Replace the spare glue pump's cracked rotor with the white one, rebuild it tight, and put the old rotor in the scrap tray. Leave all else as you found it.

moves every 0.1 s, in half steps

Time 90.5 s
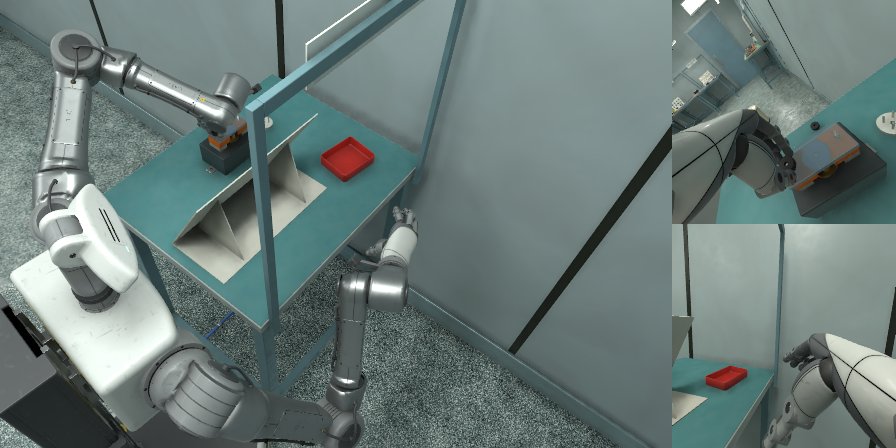C554 R543764443479570568561455565104t509490633i525612635m507613635r489613631e516810341 L430772532500600500579500438017t516466634i526432635m507433635r489453560e366695503

L501496498500502500500t500499500i501500500m500501500r500501501
Lt500501500i501500500m499500500
L498498499500504500500i500499500m500500499r500501501
L499498497500510500500t500500499m500500499
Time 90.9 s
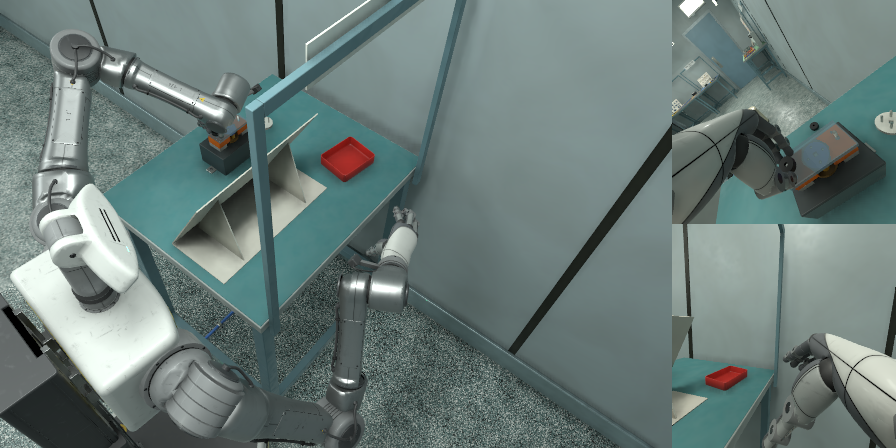C554 R543764443479570568561455565104t509490633i525612635m507613635r489613631e516810341 L430772532500600500577500436021t515468634i527431635m506432635r489455561e366695503

L499498497500518500500t500500499i499499500m500499500
L499498497500540500500t499504500i500496500m500495500
L498498499501574498500t499508500i500492500m501490500r500501505
L498498499501598498500i500493500m501490499r500501506e415510485
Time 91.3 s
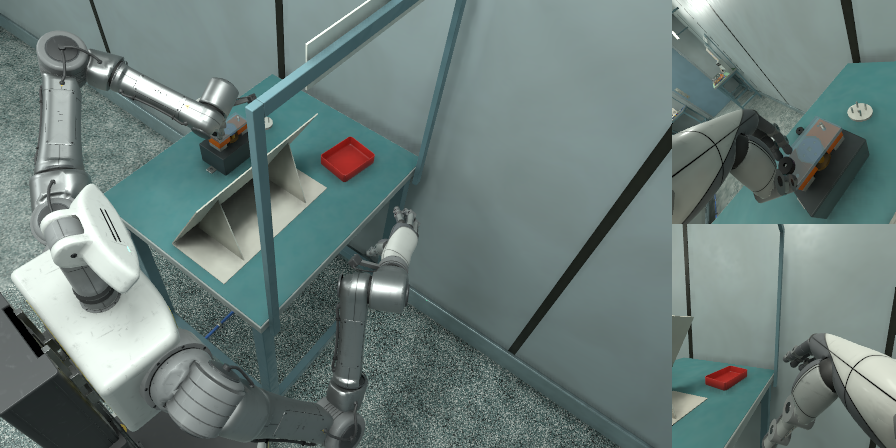C554 R543764443478570568561455565104t509490633i525612635m507613635r489613631e516810341 L430772532500600500546500411033t515474633i527424635m507424635r489456564e358696502

L497498496500606500500t499504500m501496500r500501506
L497498496501606498500i499500500r500501505
L497500496499606497500t500500501
L496498498499608497500m500501500r500500503e413512464
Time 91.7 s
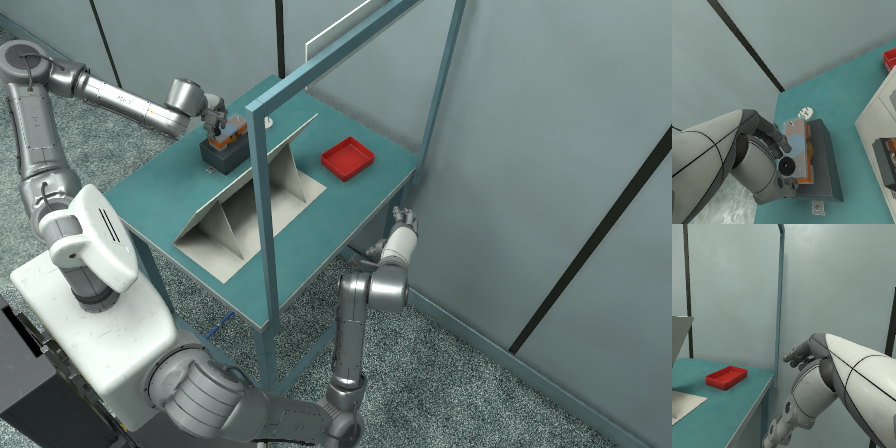C554 R543764443479570568561455565104t509490633i525612635m507613635r489613631e516810341 L430772532498600500470499405037t514476634i526423635m507422635r489457570e338700497

L496496498499608497500
L498496499499600497500
L498498499500590496500
L498498499499584497500
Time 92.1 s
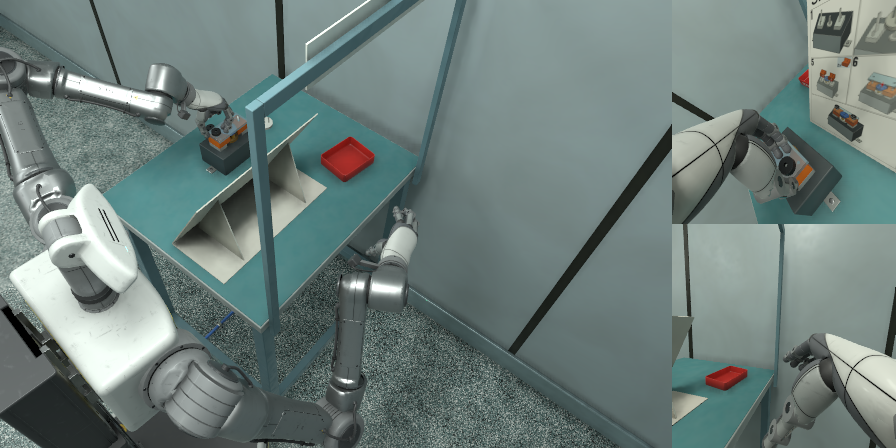C554 R543764443479570568561455565104t509490633i525612635m507613635r489613631e516810341 L430773532499600501415499448037t514476634i525423635m507423635r489457571e327701492

L498496499499580497500
L501494498499580497500
L496496491498570499500
L481494472498540499500
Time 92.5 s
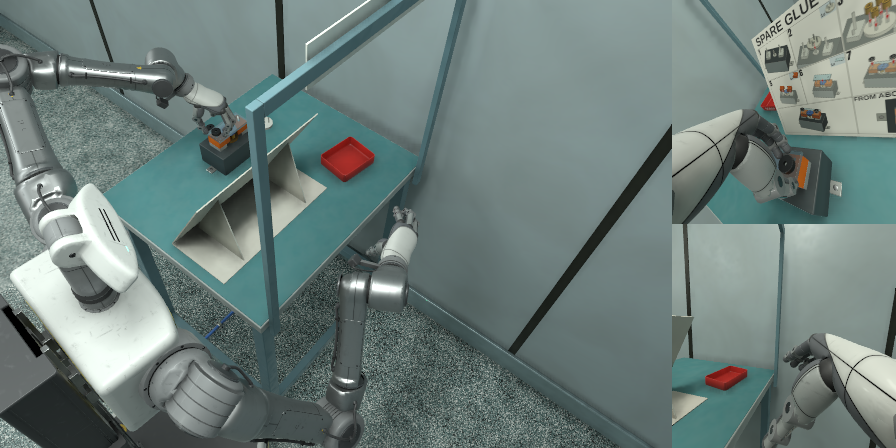C554 R543764443479570568561455565104t509490633i525612635m507613635r489613631e516810341 L429772532500600501400500494037t514476634i525423635m507423635r489457571e329700493

L469494465
L474494488498502499500
L485498519m500506499
L491500536m499510498
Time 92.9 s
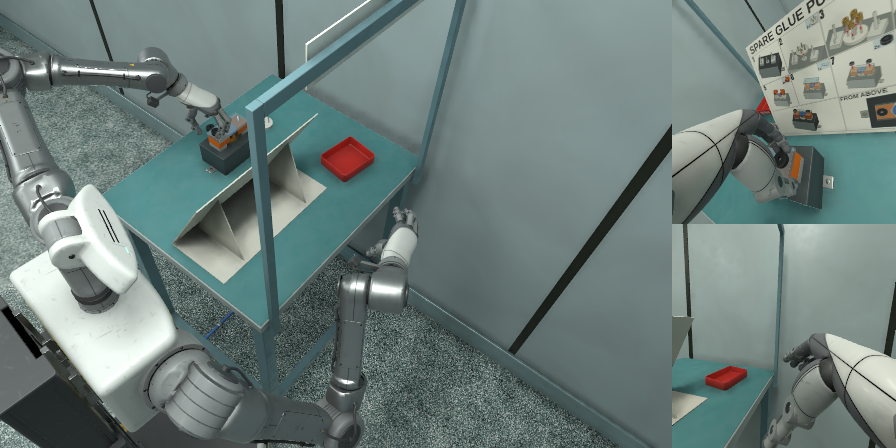C554 R543764442479570568561455565104t509490633i525612635m507613635r489613631e516810341 L425772531501600500400501501042t514476634i526421635m508414637r489457571e325700491

L493502542m498513498
L494502545m498514497
L500500537i498510500
L518500517i498512499m500499500
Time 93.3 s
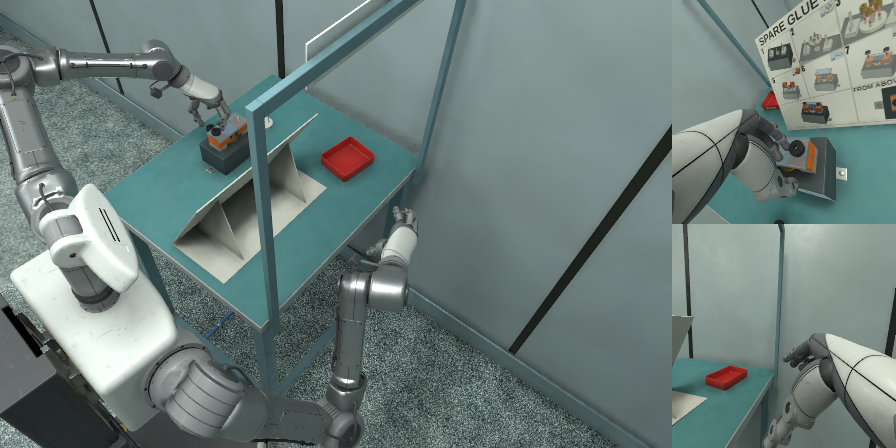C554 R543764443479570568561455565104t509490633i525612635m507613635r489613631e516810341 L426772539501600500400501501035t514476634i526421636m506428634r489457571e329701493

L537500495i499510499m501496501
L544498478i500501500m501496501
L537496466i500497500
L521496454m500499500
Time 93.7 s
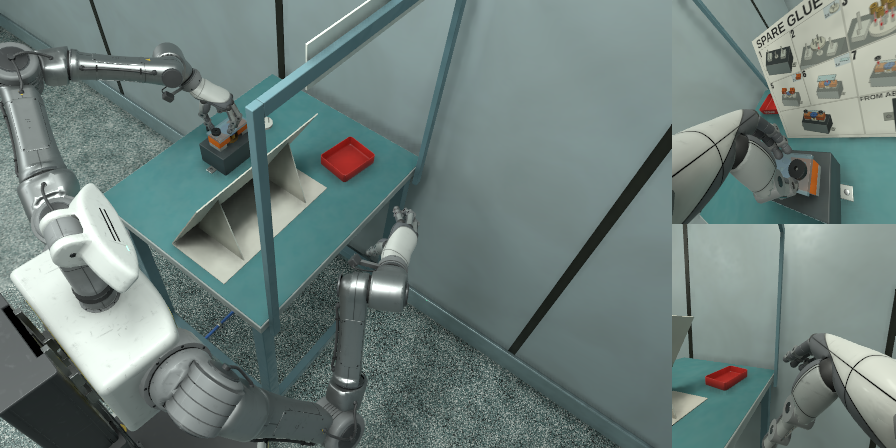C554 R543764443479570568561455565104t509490633i525612635m507613635r489613631e516810341 L433772535500600500400500501036t514476634i525425635m507424635r489457571e334700496

L502498451
L485498453t501494499
L471498466t501492499
L461498483
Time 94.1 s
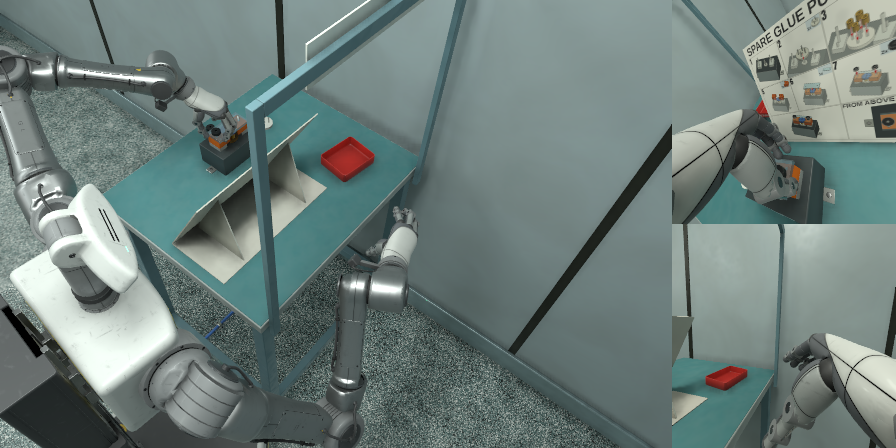C554 R543764442479570568561455565104t509490633i525612635m507613635r489613631e516810341 L429772526500600500400500500036t514475634i525423635m507423635r489457571e328700493

L461498501t500499500
L472498519t500501500
L485498531
L491500541
